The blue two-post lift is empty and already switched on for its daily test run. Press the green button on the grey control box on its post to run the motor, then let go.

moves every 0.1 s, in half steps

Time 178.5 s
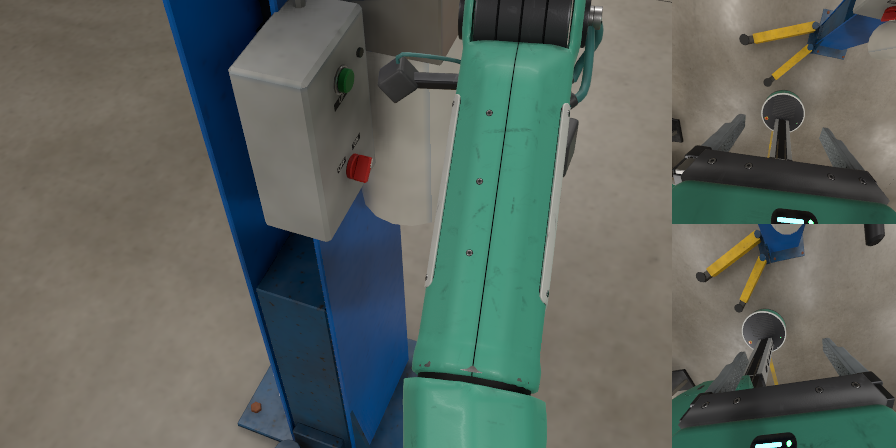C549 R595642451501600500541500591110e684602477 L526640371500600501541500591110e512627289

R501498496 L503498497500500500460
L502504507502500504460e503492503
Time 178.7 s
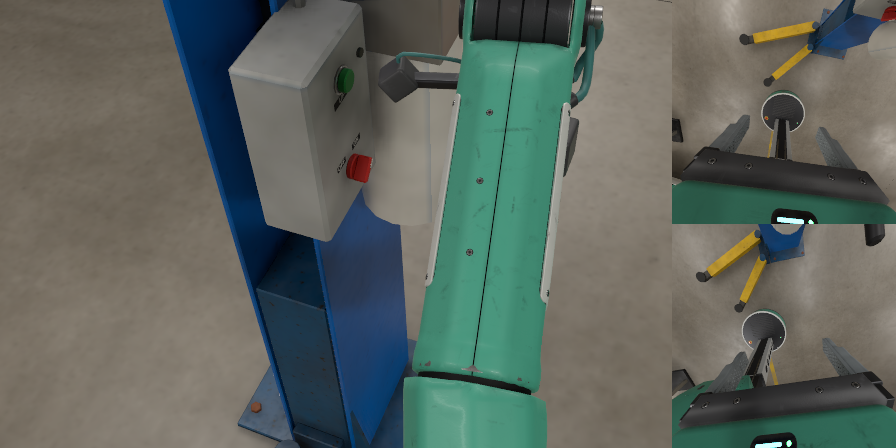C549 R595642451501600500541500591110e684602477 L526641371500600501541500591087e512627289

L503510525507502511460e509478505
L506518546512504517460e515466510
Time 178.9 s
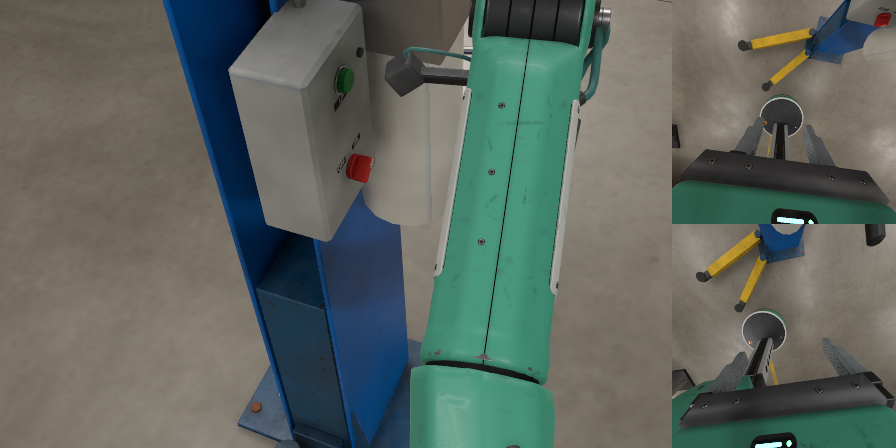C549 R594642451501600500541500591110e684602477 L526642375495600504542499591047e513625289

L509522562514504524460e521454515
L509526574517504529463e525450523
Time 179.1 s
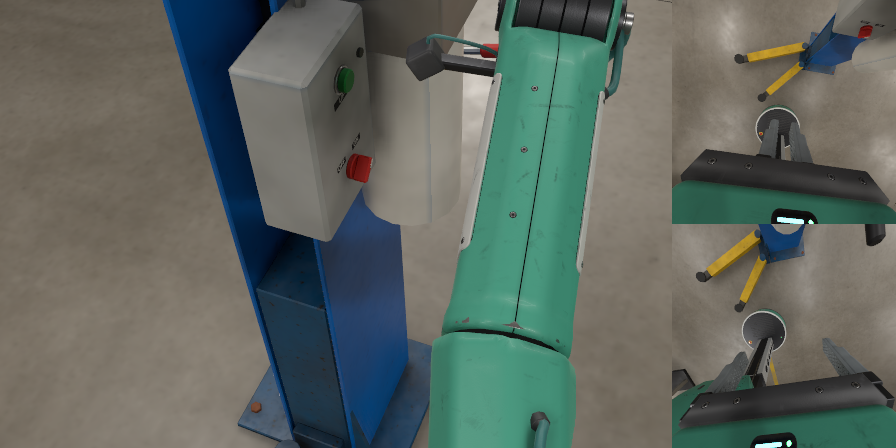C549 R595642451501600500541500591110e684602477 L527645383485598509543499590007e516620291

L506530582520504532500e519466536
L504530583520504532500e511488547
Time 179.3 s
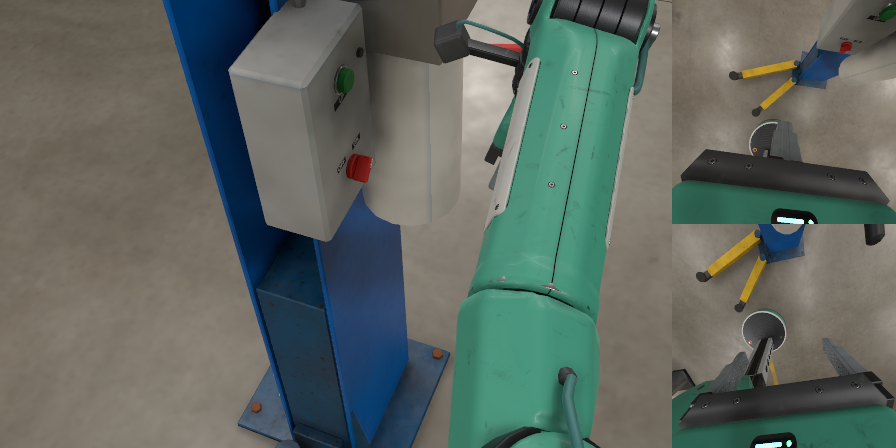C549 R595642451501600500541500591110e684602477 L527649392473595516545498589000e518615294

L503530585520506532500e507498555
L502530587520506532500e509500559
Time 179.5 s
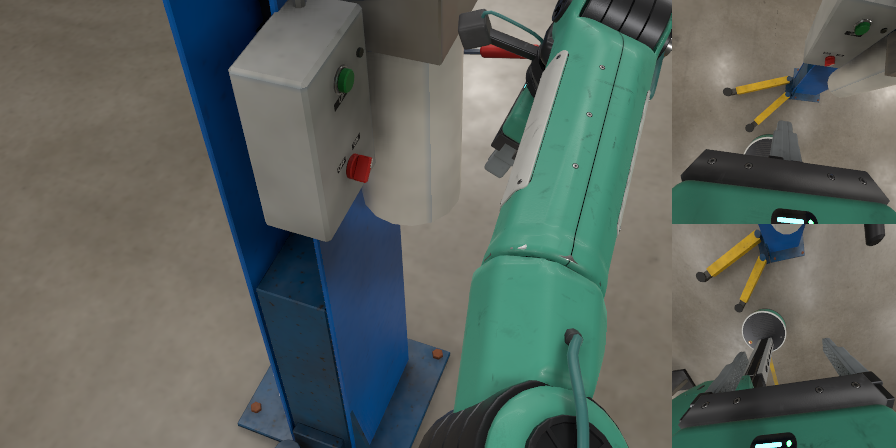C549 R595642451501600500541500591110e684602477 L527652402462590523547497588000e519615300

L502530587520506532500e511502560
L503530585522506533500e512504561
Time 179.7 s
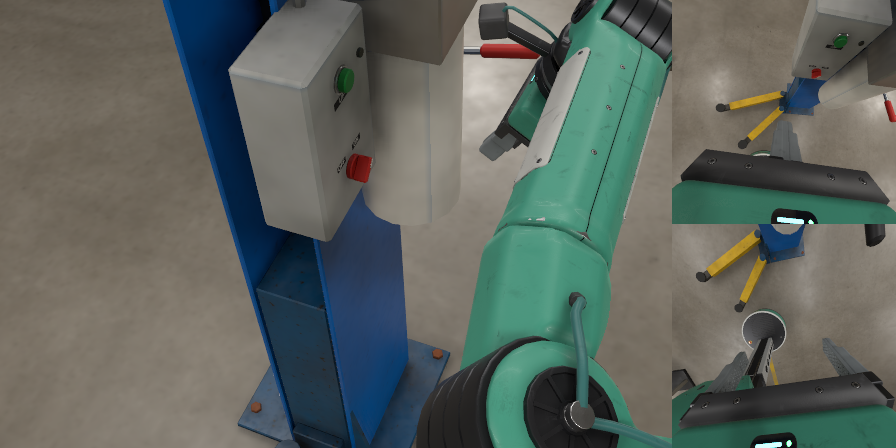C549 R595642451501600500541500591110e684602477 L527656414450581531550497587000e521614310

L503528585522506533500
L500528585520504532500
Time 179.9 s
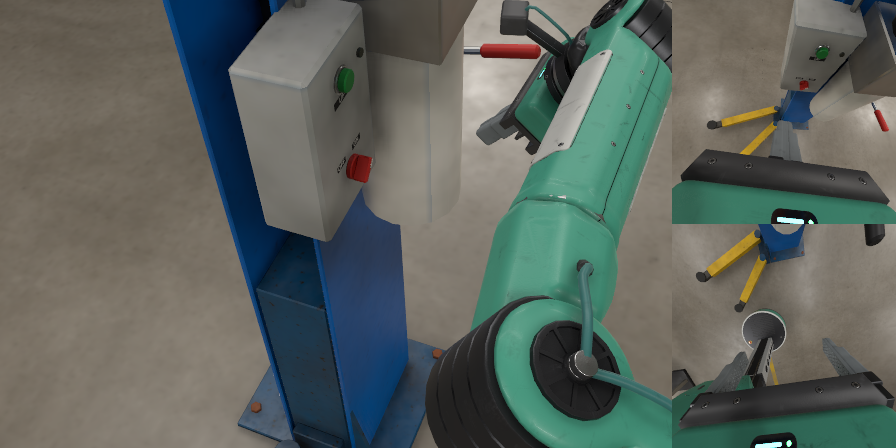C549 R595642451501600500541500591110e684602477 L527659421443574536551497586000e522615314

L496528584522504530500
L493528585522506533500
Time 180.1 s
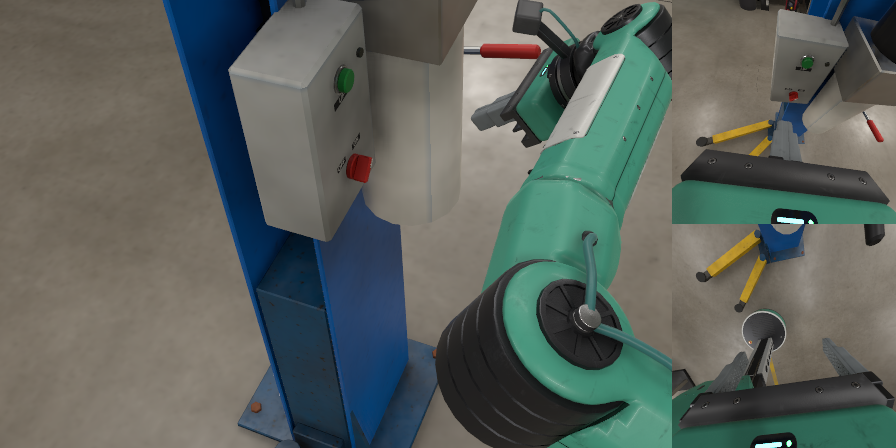C549 R595642451501600500541500591110e684602477 L526662431436564542553497585000e524616321

L489526584522506533500
L484526583520506532500
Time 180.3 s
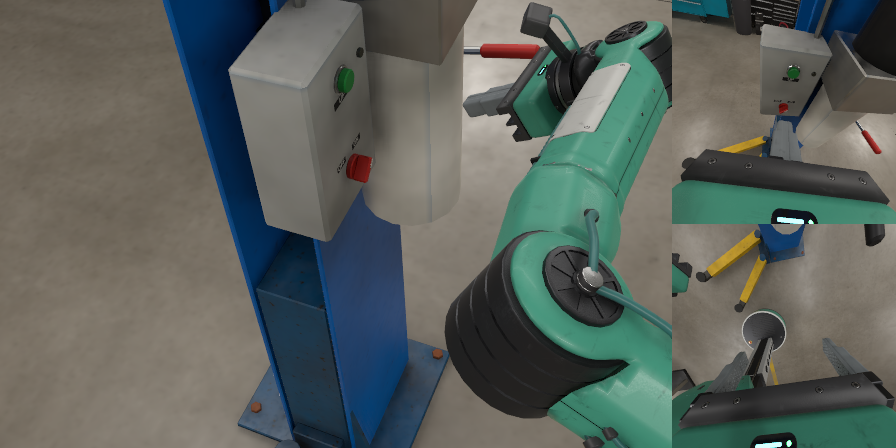C549 R595642451501600500541500591110e684602477 L524665441429552548555497584000e526618329

L478526580520506532500
L472524573520504532500
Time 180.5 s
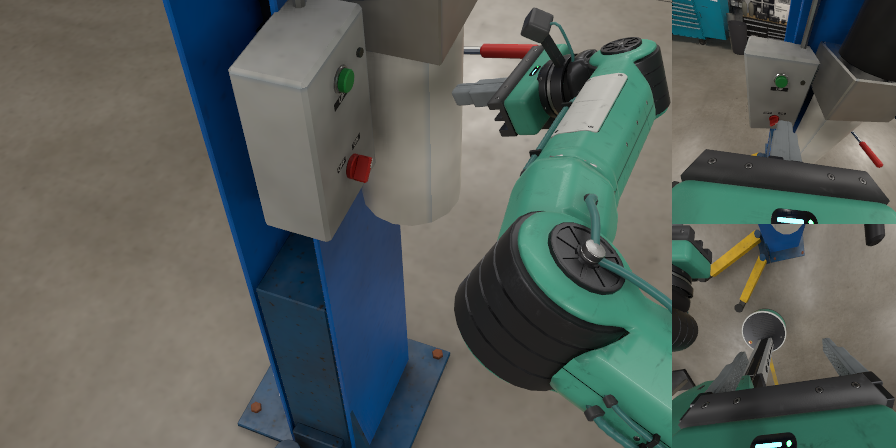C549 R595642451501600500541500591110e684602477 L521668450425540552557499582000e528621336

L465520562519504528500
L465514546515504523500
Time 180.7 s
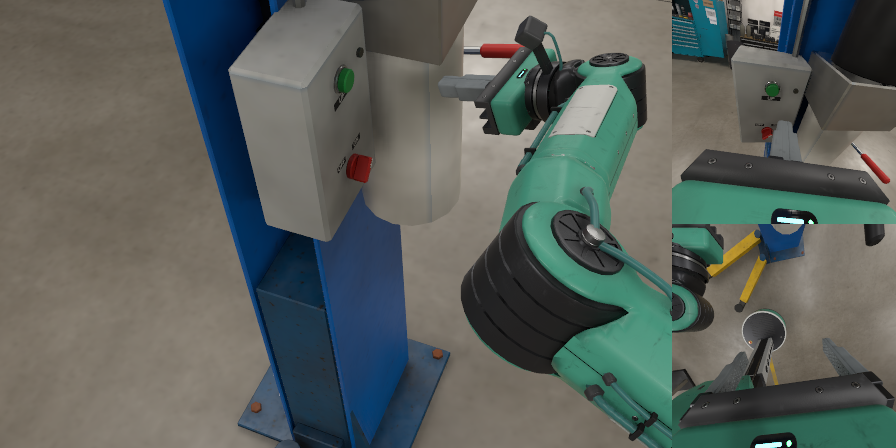C549 R595642451501600500541500591110e684602477 L517670456422529555558499582000e530625341

L466510529513504519500
L476504514508502512500
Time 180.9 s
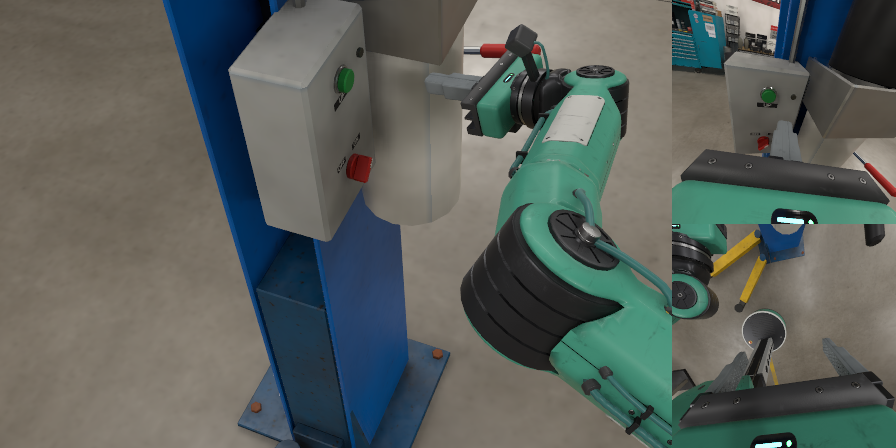C549 R595642451501600500541500591110e683602477 L513672459421522557559500581000e530628344

L490500502503502505500
hold
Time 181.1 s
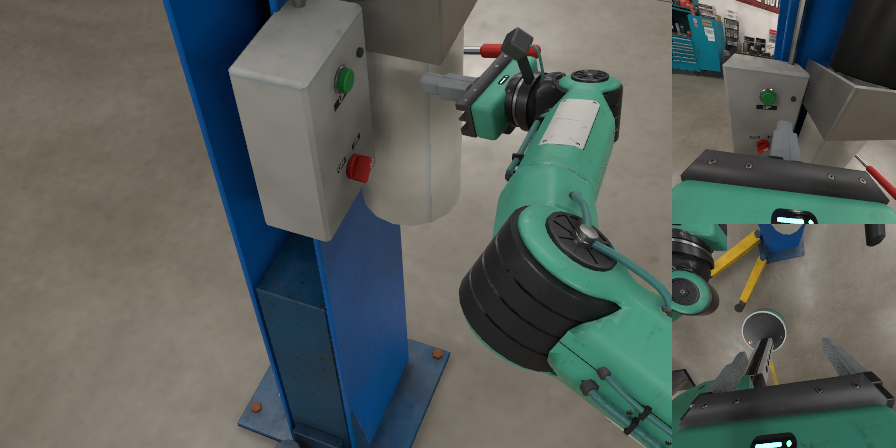C549 R595642451501600500541500591110e684602477 L513672460421521558559500581000e530629344

hold
hold
L503498497
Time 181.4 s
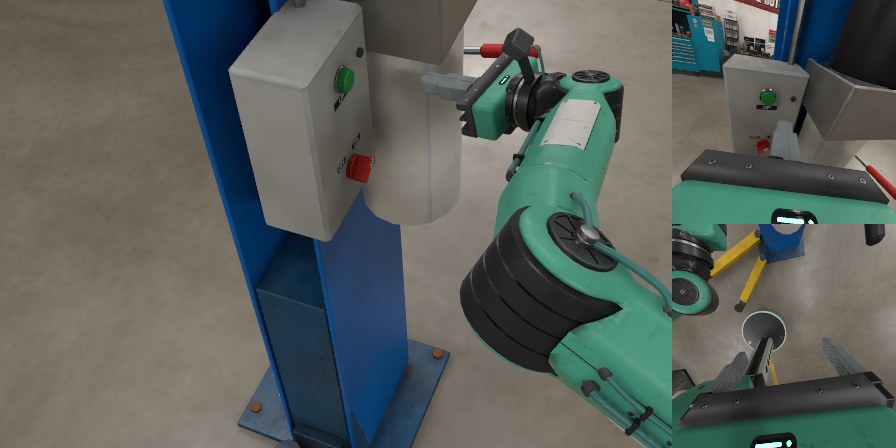C549 R595642451501600500541500591110e684602477 L513672460421521558559500581000e530629344

hold
L502496494
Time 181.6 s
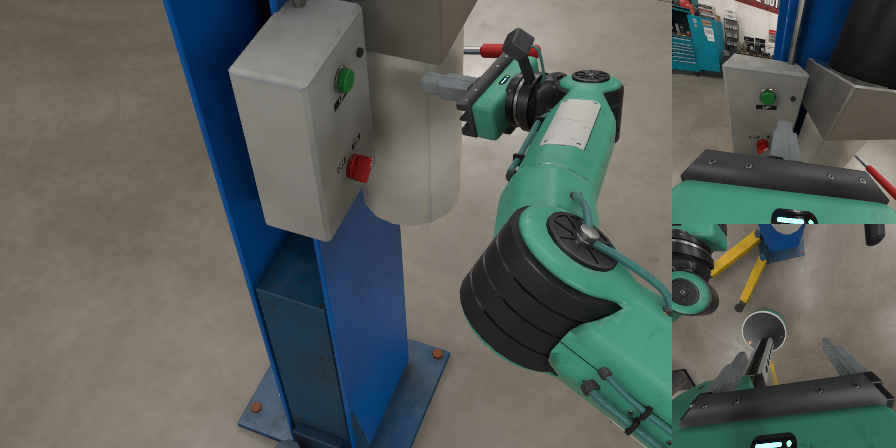C549 R595642451501600500541500591110e684602477 L513672460421521558559500581000e530629344

hold
L502496494
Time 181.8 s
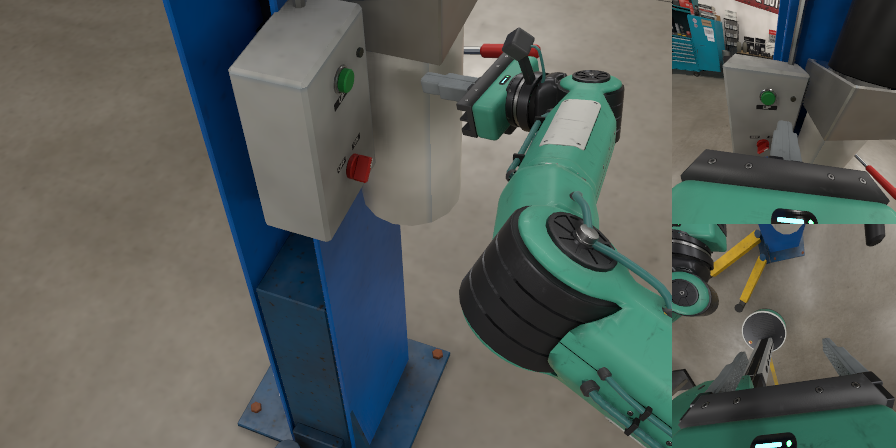C549 R595642451501600500541500591110e684602477 L513671459421521558559500581000e530629344

hold
R503498497
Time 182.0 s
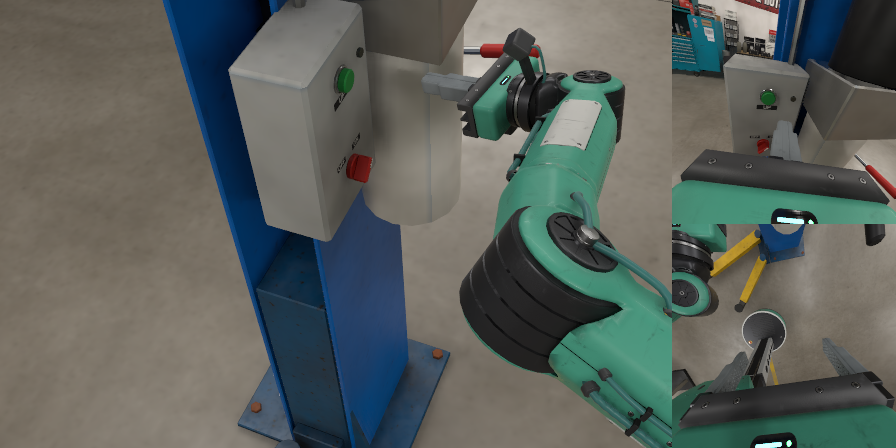C549 R595642451501600500541500591110e684602477 L513671459421521558559500581000e530628344

L495500496
L473506501
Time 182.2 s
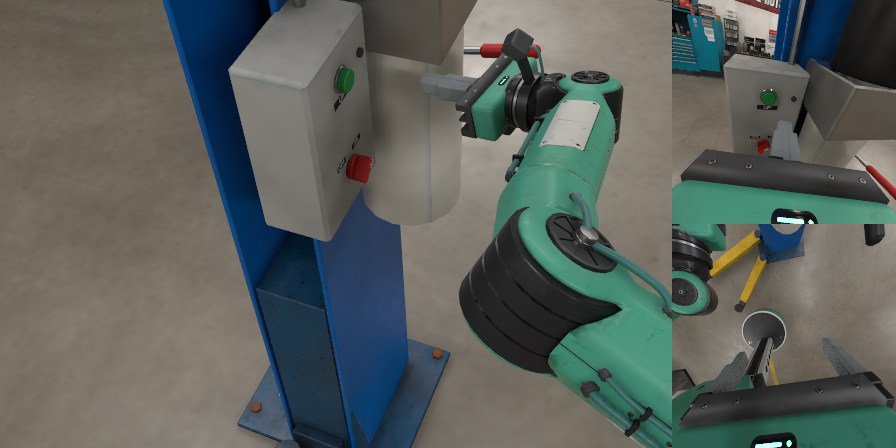C549 R595642451501600500541500591110e684602477 L512672459421521558559500581000e530629344

L449512505
L432514511
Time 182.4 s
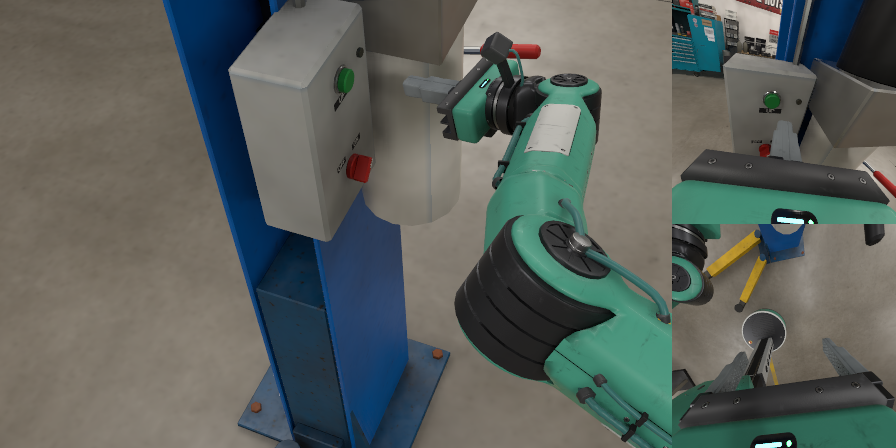C549 R595642451501600500541500591110e684602477 L505673461421521558559500581000e529630343

L428512516
L439506518
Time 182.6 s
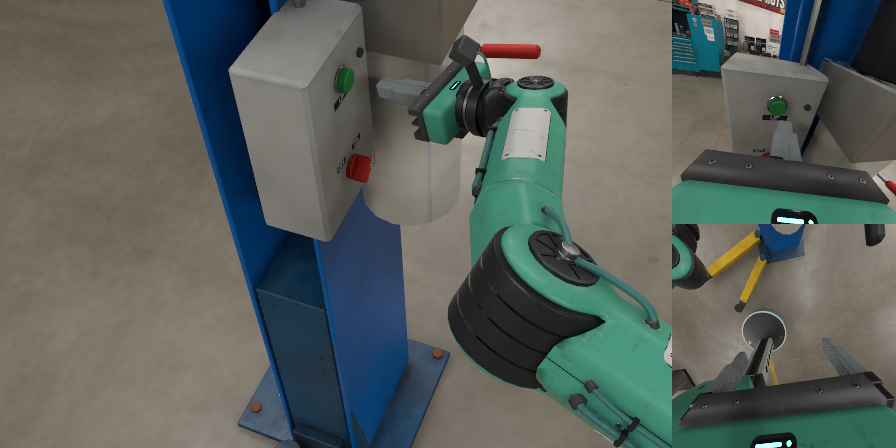C549 R594642451501600500541500591110e684602477 L497675463421521558559500581000e528633343

L455502515
L468500510
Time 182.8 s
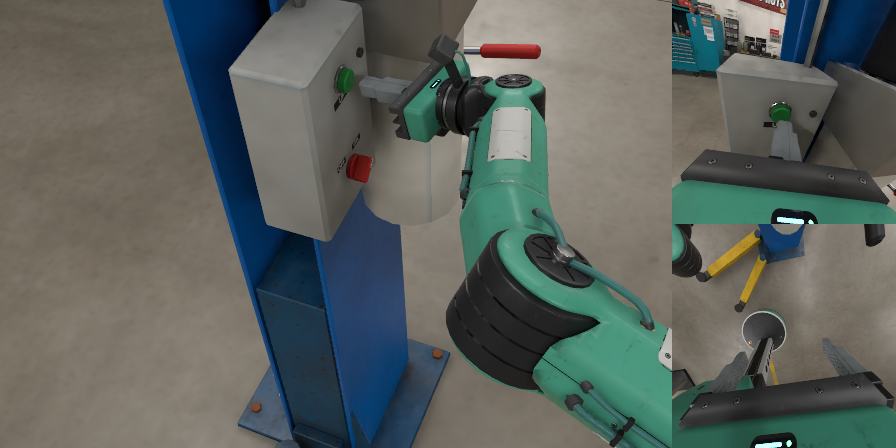C549 R595642451501600500541500591110e684602477 L492675465421521558559500581000e528635344

L477496507
L483496505
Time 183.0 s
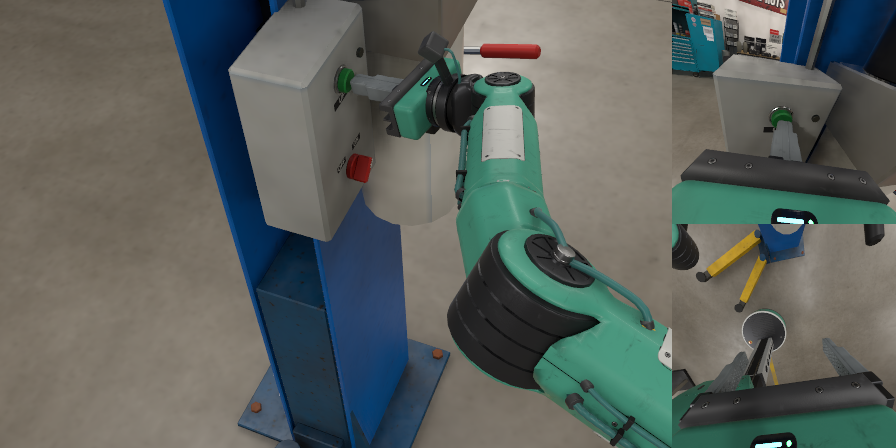C549 R595642451501600500541500591110e684602477 L490675466421521558559500581000e528636345

L487498503
L494498501
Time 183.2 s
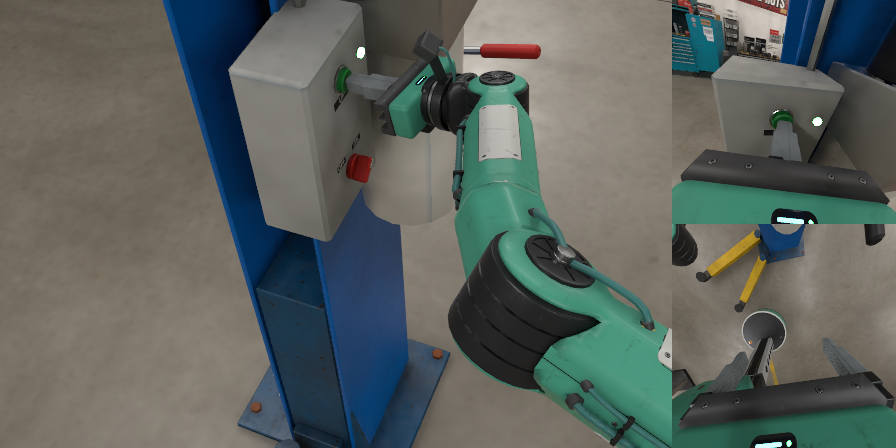C549 R595642451501600500541500591110e684602477 L489675466421521558559500581000e528637345

hold
hold
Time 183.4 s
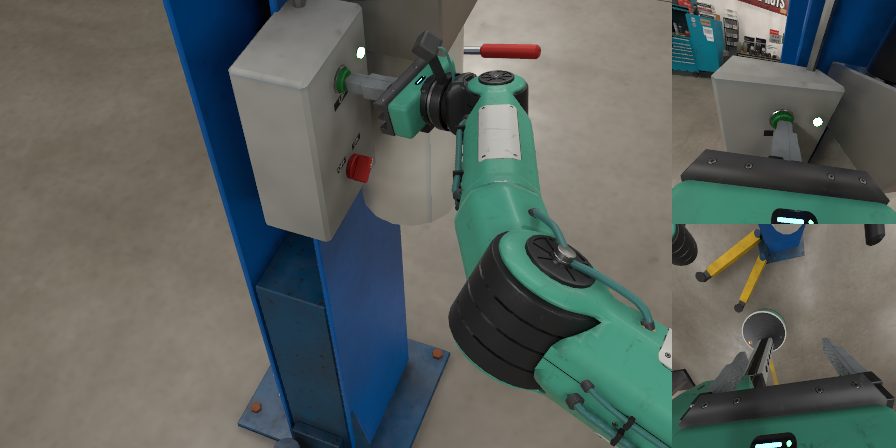C549 R595642451501600500541500591110e684602477 L489675466421521558559500581000e528637345

hold
hold
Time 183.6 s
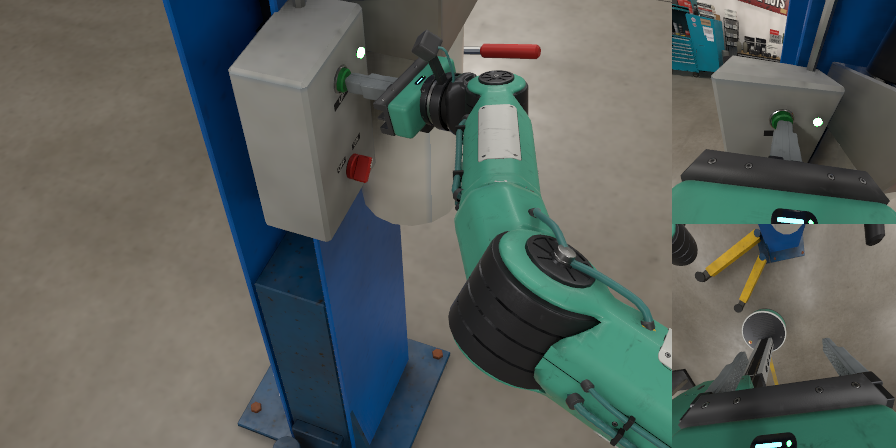C549 R595642451501600500541500591110e684602477 L489675466421521558559500581000e528637345

hold
hold
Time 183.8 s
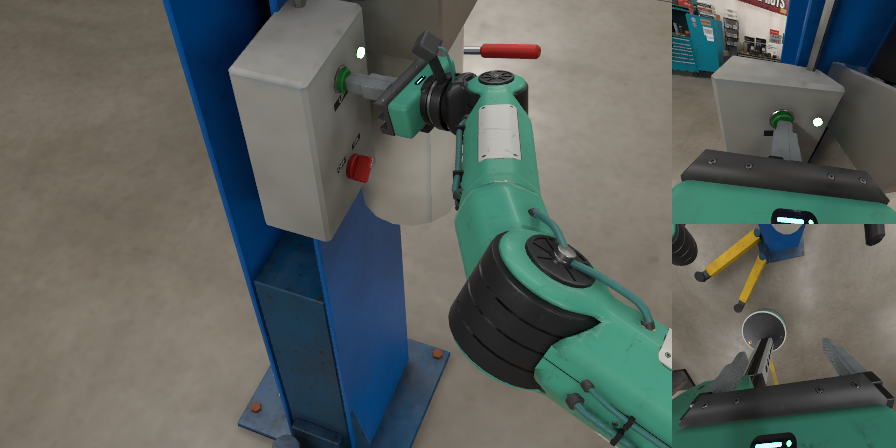C549 R595642451501600500541500591110e684602477 L489675466421521558559500581000e528637345

hold
hold
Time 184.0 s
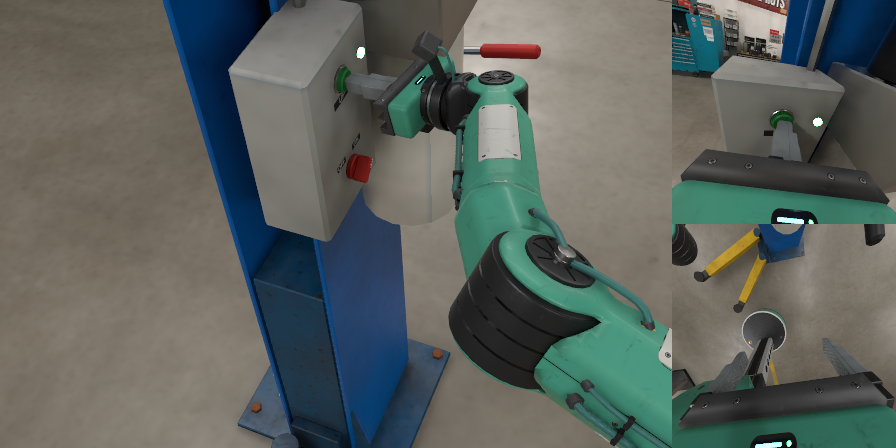C549 R595642451501600500541500591110e684602477 L489675466421521558559500581000e528637345

L515498491
L532498482500500500540
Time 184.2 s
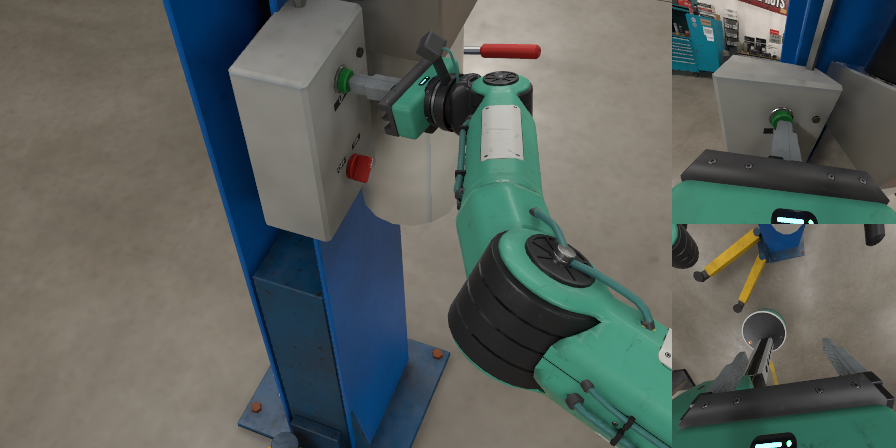C549 R595642451501600500541500591110e684602477 L491675466421521558559500581000e528636345

L553496473500500500540
L570490464500500500540
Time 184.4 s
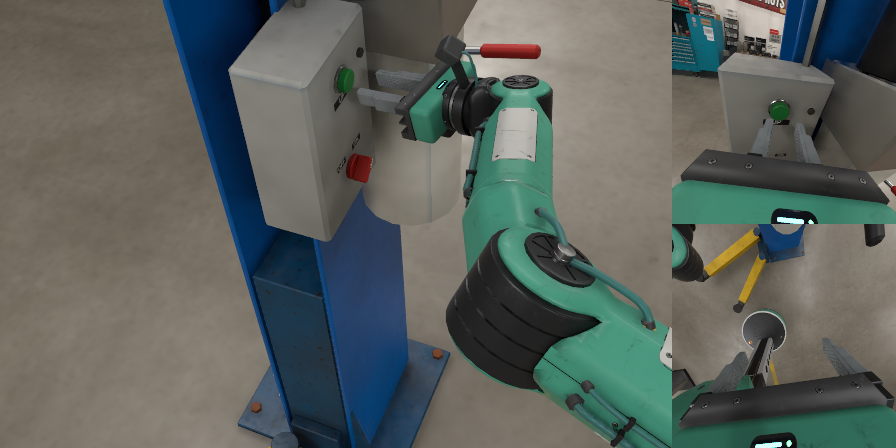C549 R595642452501600499541500591110e684602477 L497675463421521558559500581042e528634344

L582486459500500500540
L585484456500498500540
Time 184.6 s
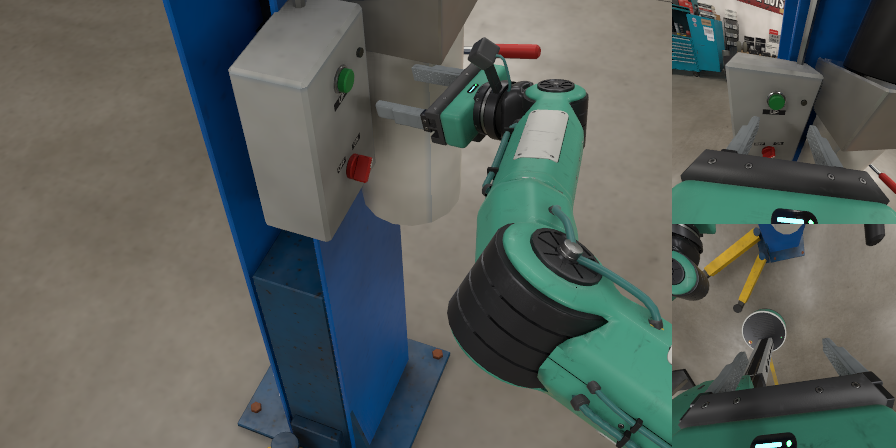C549 R595642451501600500541500591110e684602477 L506674459421521558559500581081e528631342

L582482459500498500539
L574482462
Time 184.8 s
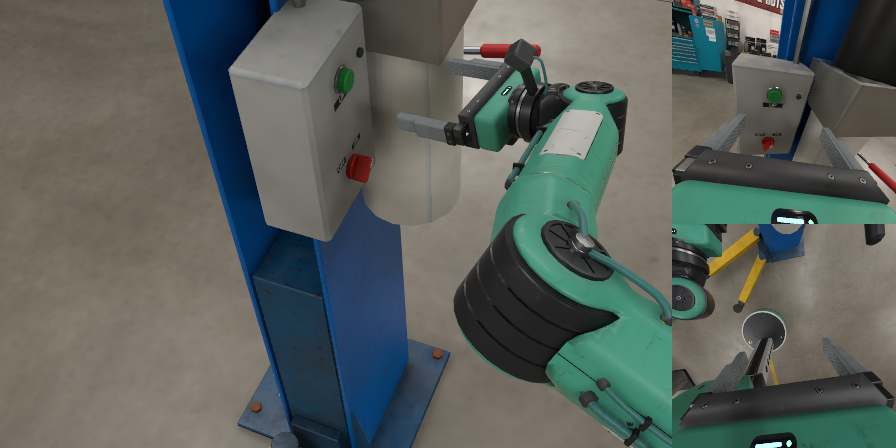C549 R595642451501600500541500591110e684602477 L515672455421521558559500581110e529628341

L561484470
L545488477
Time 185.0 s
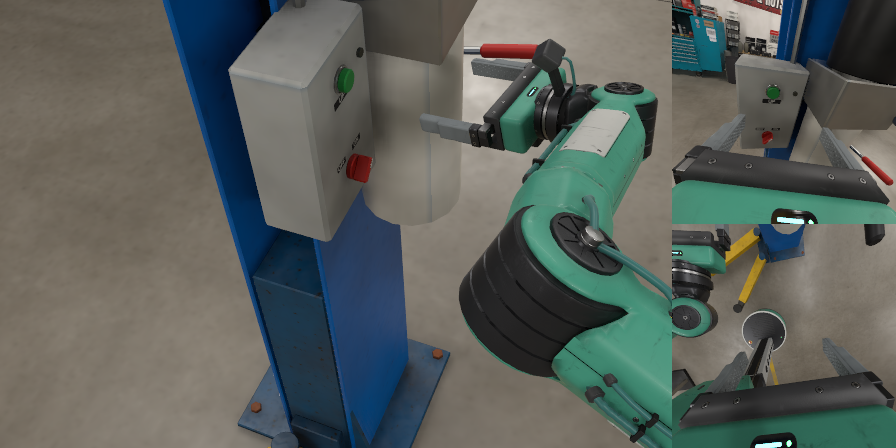C549 R595642451501600499541500591110e684602477 L522670452421521557559500581110e530625341

L524492486
hold
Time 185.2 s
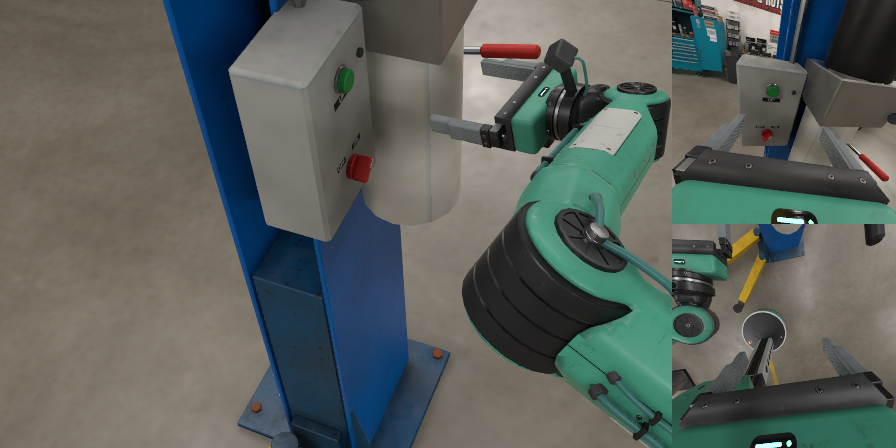C549 R595642451501600500541500591110e684602477 L523670451421521557559500581110e530624341

hold
hold
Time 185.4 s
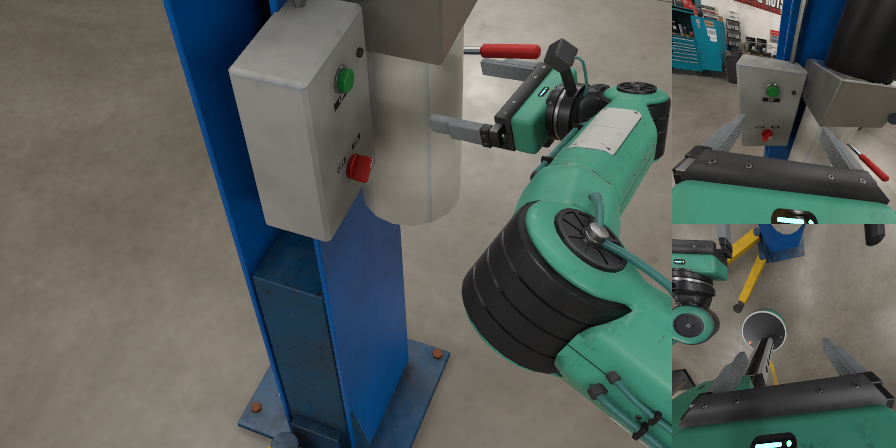C549 R595642451501600500541500591110e684602477 L523670451421521557559500581110e530624341

hold
hold
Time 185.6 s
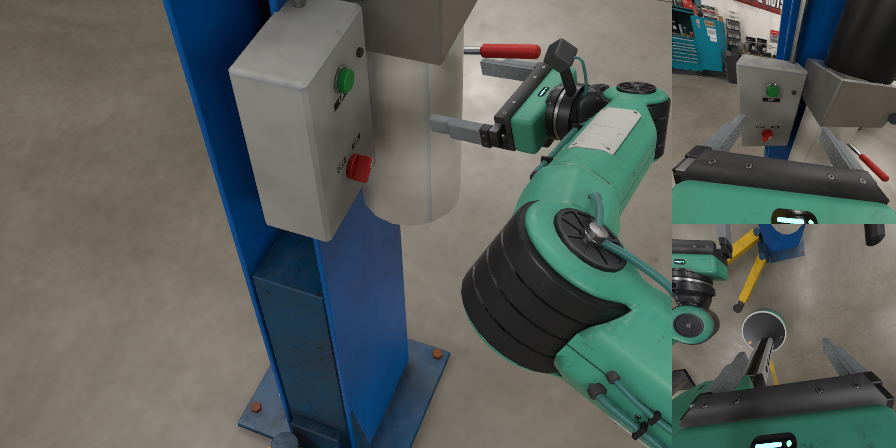C549 R595642451501600500541500591110e684602477 L523670451421521557559500581110e530624341

hold
hold
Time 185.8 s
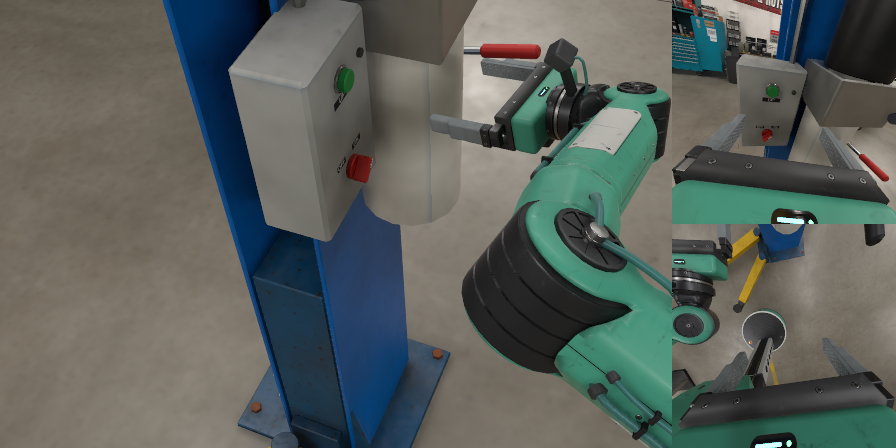C549 R595642451501600500541500591110e684602477 L523670451421521557559500581110e530624341

hold
hold
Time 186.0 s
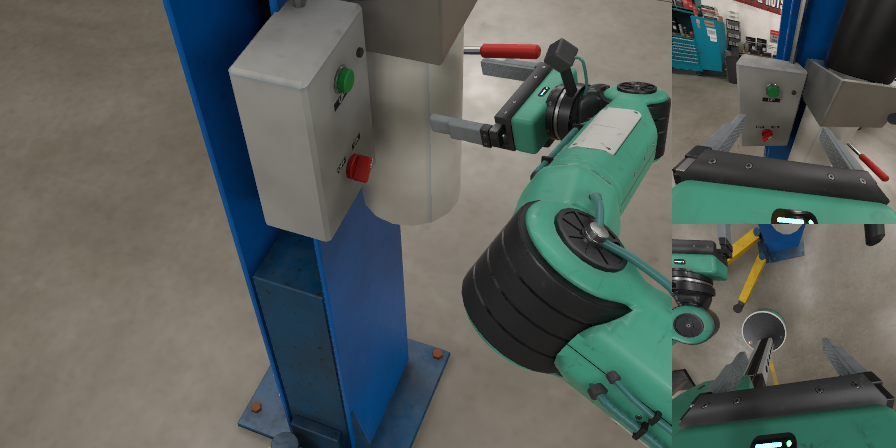C549 R595642451501600500541500591110e684602477 L523670451421521557559500581110e530624341

done
